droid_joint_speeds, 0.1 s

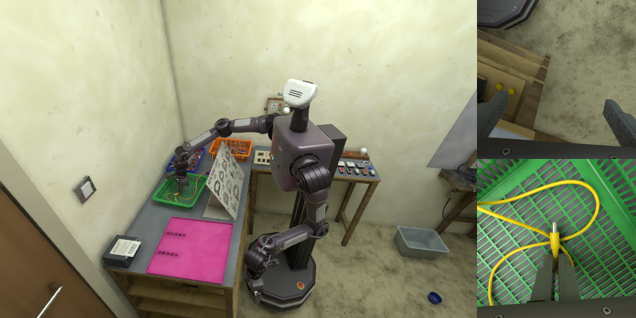R joints 77 31 -105 48 -55 8 -102, 641 -283 818, 17 10 -98, 54 -84 0, 4. L joints -17 0 20 120 25 -105 -43, 324 369 840, 0 0 -100, 0 100 0, 110. Torso joints 776. Base. Camera 469 775 1818, -16 -79 -59, -98 19 0

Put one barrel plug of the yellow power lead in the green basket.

[0.13, 0.11, 0.03, 0.19, -0.12, -0.04, 0.04, 1.00, 0.00, 0.00, 0.00, 0.00, 0.00, 0.00, 0.00, 0.00, 0.001, 0.000, 0.000, 0.00]
